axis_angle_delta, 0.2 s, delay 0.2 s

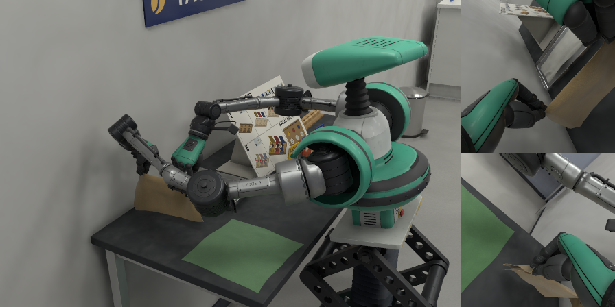R 480 194 974, 9 -1 -100, 2 100 -1, 0, tips 11 40 126, 22 48 125, 3 51 126, -10 43 56, -22 42 51. L 664 191 974, 31 -1 -95, 3 100 0, 0, tips 17 -45 124, 26 -51 126, 6 -43 123, -10 -43 56, -22 -41 51. Base. Camera -283 1263 1676, 46 -78 -42, -87 -49 -3

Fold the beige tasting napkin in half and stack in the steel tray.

right position: -0.3 -3.5 -1.0; rotation: 0.01 -1.00 0.00 0.5; thumb: 0.7 2.9 -1.1; index: -0.1 -1.2 -0.4; middle: 0.2 -1.3 -0.8; ring: 0.0 0.0 0.0; little: 0.0 0.0 0.0
left position: -0.2 -3.5 -1.1; rotation: 0.02 -1.00 0.02 0.9; thumb: 0.0 -0.9 -0.3; index: -0.4 0.9 -0.3; middle: 0.0 0.2 -0.1; ring: 0.0 0.0 0.0; little: 0.0 0.0 0.0
base: 0.0 0.0 0.0
